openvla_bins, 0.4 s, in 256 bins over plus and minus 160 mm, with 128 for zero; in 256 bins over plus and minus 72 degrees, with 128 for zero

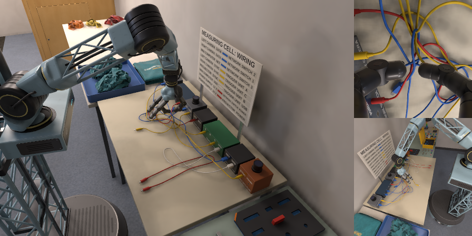R -28 -35 1400, 0 78 62, -96 16 -21, 15, tips 0 -21 158, 30 124 157, 0 17 160, -30 124 157. Base. Camera 909, 1 -79 -62

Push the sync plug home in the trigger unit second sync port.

130 133 133 128 129 128 19 128 129 127 128 129 128 128 127 128 128 129 128 128 128 128
